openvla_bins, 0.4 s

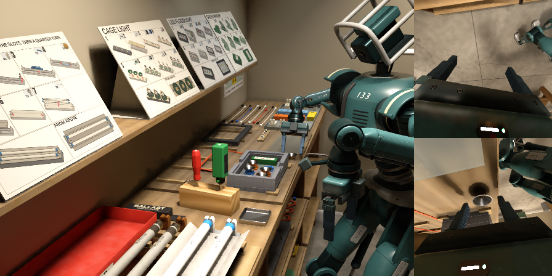R 359 54 1970, -16 96 -21, 94 9 -32, 64. L 298 193 1044, 3 96 29, 62 -24 74, 110. Base. Camera 675, -2 -96 -29

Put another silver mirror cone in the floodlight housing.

127 136 131 128 127 127 56 128 128 128 128 128 128 255 128 128 128
